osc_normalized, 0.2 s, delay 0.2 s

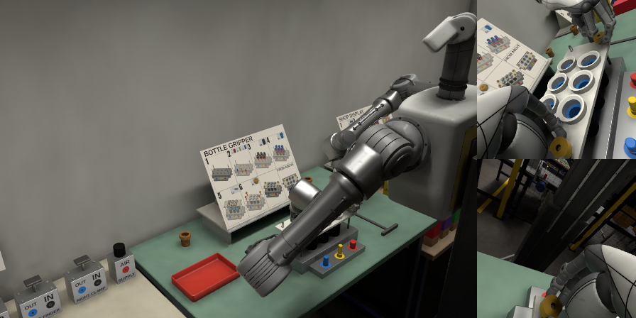R 398 -133 147, 0 -1 -100, -93 36 0, 21, tips 15 30 134, 26 69 136, 7 67 135, -11 43 66. L 400 125 149, 0 1 -100, -72 69 1, 22, tips 15 -31 134, 26 -69 135, 6 -69 135, -11 -44 65. Base. Camera -432 1122 1016, 69 -59 -42, -66 -75 -1

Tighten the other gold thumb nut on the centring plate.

[0.000, 0.003, -0.001, 0.008, 0.002, -0.378, 0.88, 0.000, 0.000, -0.006, 0.000, 0.000, 0.000, 0.000, 0.000, 0.000, 0.000, 0.002, -0.012, 0.001, -0.002, -0.001, 0.000, 0.006, -0.607, 0.87, 0.000, 0.000, 0.000, 0.000, 0.000, 0.000, 0.000, 0.000, 0.000, 0.000, -0.005, -0.018, 0.000, 0.000, 0.000]
